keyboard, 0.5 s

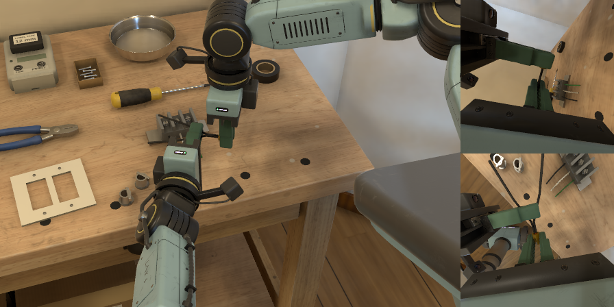R 9 681 723, 1 100 0, 15 -1 99, 11. L -43 684 734, 16 0 99, 2 100 -1, 3. Camera 813, 1 71 71, 100 -2 0

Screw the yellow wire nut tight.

R> r9 z17 L> x3
